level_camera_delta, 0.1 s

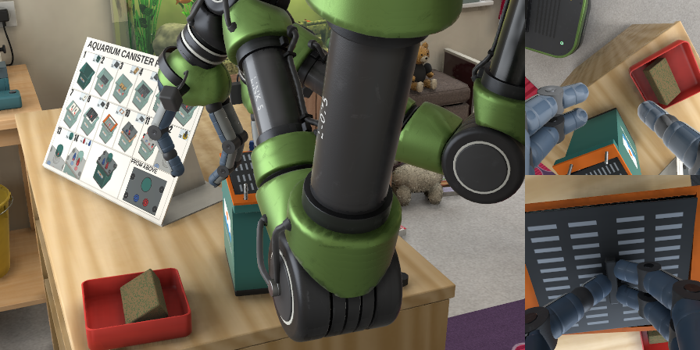R -3 473 1132, 7 100 4, 15 3 -99, 2, tips 0 -9 144, 12 10 146, -12 9 146. L -86 381 892, -1 100 0, -93 0 36, 40, tips 0 30 146, 12 -28 146, -12 -28 147. Base. Camera 672, -1 40 92, 100 2 0

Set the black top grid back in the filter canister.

R500510500494499504498t500519489i500481491m500482491 L500500500500500500501t500500500i500499500m500499500 B500500500
